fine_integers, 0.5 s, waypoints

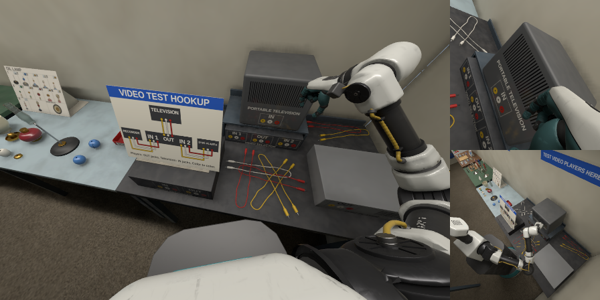R 462 -373 327, 10 -11 -99, 95 32 7, 30, tips 15 15 125, 15 76 125, 6 44 74, -10 40 67, -22 39 60. Base. Head -9 52. Camera 77 -17 661, 59 -9 -80, -15 -99 0
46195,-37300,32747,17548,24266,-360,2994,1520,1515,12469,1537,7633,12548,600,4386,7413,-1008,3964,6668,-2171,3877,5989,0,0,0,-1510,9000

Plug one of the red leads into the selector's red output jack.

48889,-31214,28010,11922,25661,-787,836,1571,3068,12360,1601,6238,12407,601,4387,7405,-1008,4064,6518,-2125,3853,6002,-3,0,0,-1514,8998
